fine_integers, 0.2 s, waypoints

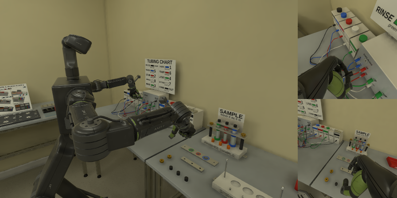R 426 -373 1068, -11 42 -90, 97 26 0, 17, tips 17 24 107, 17 69 107, 6 43 74, -10 40 66, -21 39 60. L 557 450 1012, 49 -32 -81, 11 -90 43, 2, tips 18 -35 106, 18 -58 108, 7 -45 63, -10 -43 56, -22 -42 51. Base. Camera 42 -936 1445, 39 88 -28, 91 -41 -1
42623,-37286,106847,-16776,-21901,-3897,1698,1713,2433,10659,1697,6929,10748,648,4333,7380,-992,4042,6591,-2141,3868,5967,55664,45018,101216,26399,3038,6671,167,1798,-3464,10622,1850,-5750,10839,656,-4513,6282,-1000,-4319,5576,-2179,-4201,5101,0,0,0

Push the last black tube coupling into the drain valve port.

42627,-37263,106840,-16776,-21906,-3906,1704,1687,2403,10732,1649,6910,10735,573,4356,7315,-995,4044,6559,-2087,3877,5905,57095,46012,100425,26446,4467,6773,44,1885,-4190,10231,2019,-4960,10354,659,-4437,6306,-1038,-4276,5584,-2115,-4112,5167,2,-6,0
